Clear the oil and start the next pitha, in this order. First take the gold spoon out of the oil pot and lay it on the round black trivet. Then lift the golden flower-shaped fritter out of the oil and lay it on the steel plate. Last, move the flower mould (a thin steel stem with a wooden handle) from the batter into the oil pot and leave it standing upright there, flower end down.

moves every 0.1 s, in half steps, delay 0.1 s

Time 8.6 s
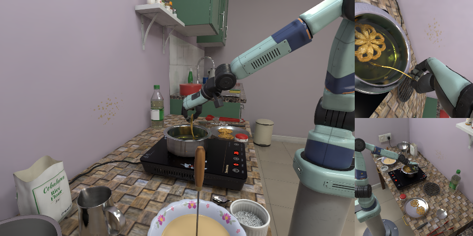C516 R516557440502586551400500504002t515539623i524557625m506556624r490540564l479539558e615460379

R500498500
R500496497
R498494496
R500494494
R500494494
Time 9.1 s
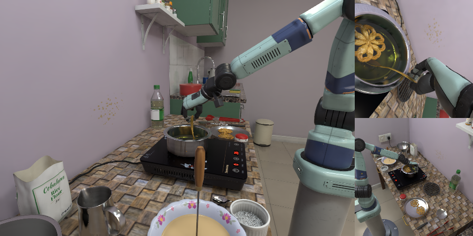C516 R516557439502586551400500504008t515536624i524558625m506558625r490540566l478539560e616460379

hold
hold
hold
hold
R501500501500500503500
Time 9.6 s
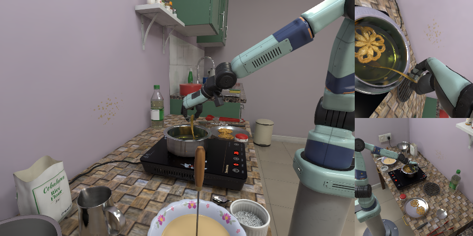C516 R516556439502586551400500504008t515536624i524558625m506558625r490540566l478539560e616460379

R501500501502498504500
R503500503500496508500
R504500501500494511500t500499500i500501500m500501500
R506500503500492514500
R504502501500488517500t500498500i500502500m500502500
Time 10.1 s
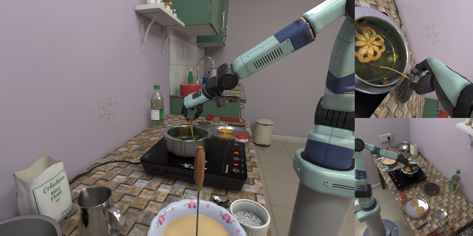C516 R516556439497586552400495502009t515535624i524559625m506559625r490540566l478539560e618459379

R507502501502486521500
R507502501502484524500t500498500i500502500m500502500
R507502501502484527500
R507504504501482528500t500498500i500502500m500502500
R507504504501482528500e497496514
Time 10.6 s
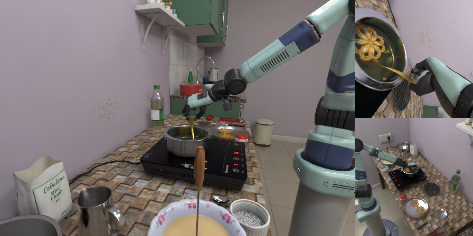C516 R517556439482584551402482493014t515533624i524561625m506561625r490540566l478539560e620458380

R507504504499482527500t500498500i500502500m500502500e492498514
R506504503499482527500e485502510
R507504504499484527500t501498500i500502500m500502500e479504510
R506504503501484528500e472508509
R507504504502484527500t500498500i500502500m500502500
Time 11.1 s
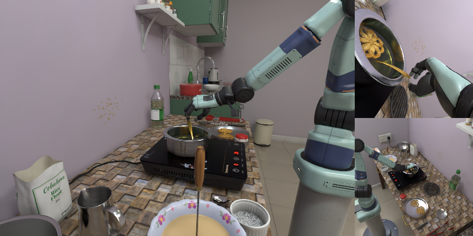C516 R517557440460578548408465482019t515530624i524564625m506564625r490540566l478539560e618458383

R506506503502484524500
R506506503501484523500
R504506501500486520500t500499500
R504504501500490517500i500501500m500501500
R504502501500492514500
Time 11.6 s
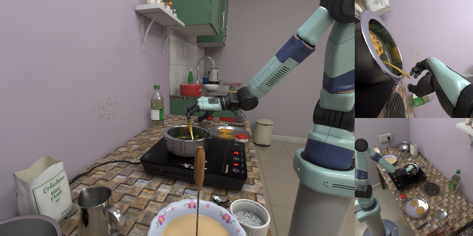C516 R518557440443570543418450472023t515528624i524566625m506566625r490540566l478539560e611460384

hold
R501500501500496506500
hold
hold
hold
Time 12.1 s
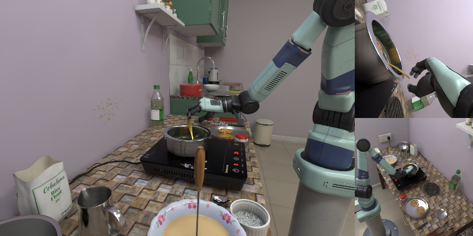C516 R518557440437566541422445469024t515528624i524566625m506567625r490540566l478539560e607462384

hold
R499498499500500497500
R499496499500502494500t500499500
R496492496500502492500
R497490494498504487500
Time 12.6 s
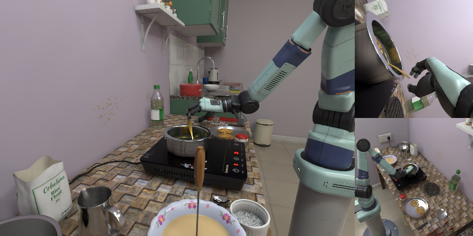C516 R518557440438566541422446469024t515528624i524566625m506567625r490540566l478539560e608462384

R497486492498504484500
R498482490498506479500t500499500i500501500m500501500
R498478487498506476500
R498476487498506473500t500499500m500501500
R498474484498506470500m500501500
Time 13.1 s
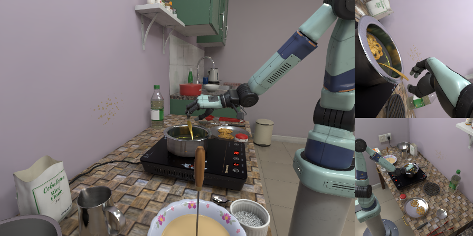C516 R518555439447573542415454472026t515526624i524567625m506567625r490540566l478539560e617457386

R497476480498506470500t500499500i499501500
R498480473498506470500
R496486466498506470500i500501500m500501500
R495492456498504470500
R492498448499502472500t501499500i500501500
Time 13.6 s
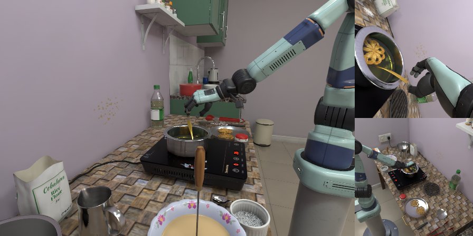C516 R518551434464583543407472476028t514525624i523568625m506568625r490540566l478539560e628452392

R492504442499502472500
R494510442501500473500
R495514451501500476500
R498518462501500479500
R498522476500500483500e480506495
